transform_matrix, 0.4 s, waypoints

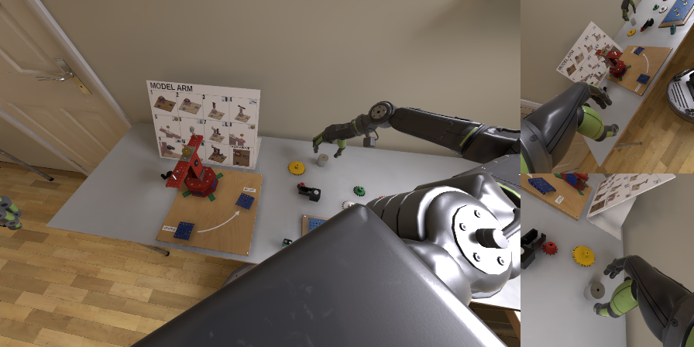R 354 -493 875, 1 -1 -100, 81 58 0, 62, tips 15 8 125, 24 85 125, 6 86 125, -10 40 66, -21 39 60. L 387 327 1083, 0 0 -100, -42 91 0, 40, tips 15 -19 125, 23 -74 125, 6 -75 126, -10 -40 66, -21 -39 60. Base. Head -30 55. Camera 83 -36 1389, 50 -28 -82, -50 -87 0
right matrix: -0.584 0.812 0.007 0.354 0.812 0.584 -0.005 -0.493 -0.009 0.003 -1.000 0.875; gripper: 0.062; thumb: 0.015 0.008 0.125; index: 0.024 0.085 0.125; middle: 0.006 0.086 0.125; ring: -0.010 0.040 0.066; little: -0.021 0.039 0.060
left matrix: -0.907 -0.421 0.001 0.387 -0.421 0.907 0.001 0.327 -0.002 0.001 -1.000 1.083; gripper: 0.040; thumb: 0.015 -0.019 0.125; index: 0.023 -0.074 0.125; middle: 0.006 -0.075 0.126; ring: -0.010 -0.040 0.066; little: -0.021 -0.039 0.060
base: 0.000 0.000 0.000
head: -0.520 0.962

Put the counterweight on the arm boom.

right matrix: -0.591 0.807 0.000 0.356 0.807 0.591 -0.001 -0.491 0.000 -0.001 -1.000 0.832
left matrix: -0.907 -0.421 0.001 0.388 -0.421 0.907 0.000 0.327 -0.001 0.000 -1.000 1.083; thumb: 0.015 -0.018 0.125; index: 0.023 -0.075 0.125
